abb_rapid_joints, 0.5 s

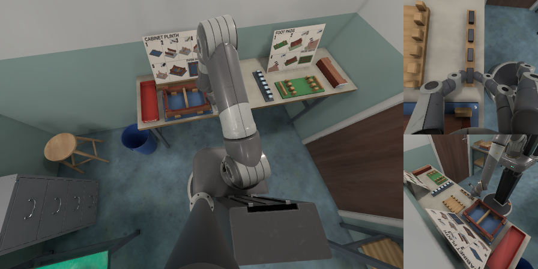R joints -16 53 -5 106 145 -42 57, 570 -33 59, 3 -50 -87, -99 -13 4, 11, tips 0 -20 175, 30 104 172, 0 15 178, -30 107 171. Torso joints 880. Base. Camera -3 153 903, 37 -2 -93, -6 -100 0
MoveAbsJ [-16.2,52.8,-5.2,105.7,144.9,-42.4,56.9], vmax, fine, tool0;
g_MoveTo 11.4;
Set_thumb [0.0,-20.0,175.3];
Set_index [30.3,103.7,172.3];
Set_middle [0.0,14.7,177.7];
Set_ring [-30.3,106.7,170.7];
Set_torso [879.8];
Set_base [0.0,0.0,0.0];

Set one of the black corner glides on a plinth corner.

MoveAbsJ [-16.9,41.5,-2.6,113.0,141.9,-43.3,51.3], vmax, fine, tool0;
g_MoveTo 0.0;
Set_thumb [0.0,-14.0,173.3];
Set_index [30.3,95.0,175.9];
Set_middle [0.0,5.7,173.7];
Set_ring [-30.3,100.1,174.4];
Set_base [-0.2,0.0,0.0];
